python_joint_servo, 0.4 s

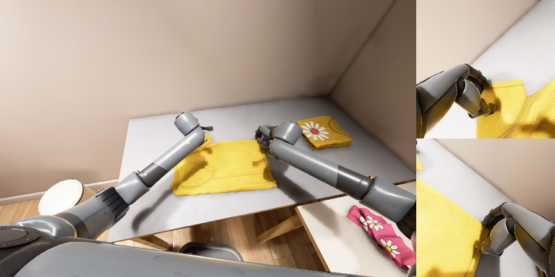R joints 33 55 -58 101 27 -50 55, 609 -195 806, 1 0 -100, 99 16 1, 40, tips 17 18 123, 26 75 125, 6 75 124, -15 75 121. L joints 23 20 -35 90 1 -71 53, 627 129 804, 1 -1 -100, -99 -17 -1, 42, tips 17 -17 123, 26 -76 125, 6 -76 125, -15 -76 121. Torso joints 658. Base. Camera 126 8 1407, 62 7 -78, 11 -99 0
right.servo_j([0.580, 0.964, -1.009, 1.767, 0.479, -0.870, 0.960])
right.gripper.move(0.040)
right.move_thumb(0.017, 0.018, 0.123)
right.move_index(0.026, 0.075, 0.125)
right.move_middle(0.006, 0.075, 0.124)
right.move_ring(-0.015, 0.075, 0.121)
left.servo_j([0.406, 0.348, -0.619, 1.562, 0.012, -1.247, 0.929])
left.gripper.move(0.042)
left.move_thumb(0.017, -0.017, 0.123)
left.move_index(0.026, -0.076, 0.125)
left.move_middle(0.006, -0.076, 0.125)
left.move_ring(-0.015, -0.076, 0.121)
torso.move(0.658)
base.move(0.000, 0.000, 0.000)

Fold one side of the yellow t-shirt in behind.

right.servo_j([0.572, 0.947, -1.016, 1.739, 0.463, -0.852, 0.960])
right.move_index(0.026, 0.074, 0.125)
right.move_ring(-0.015, 0.076, 0.121)
left.servo_j([0.404, 0.342, -0.625, 1.534, 0.004, -1.220, 0.935])
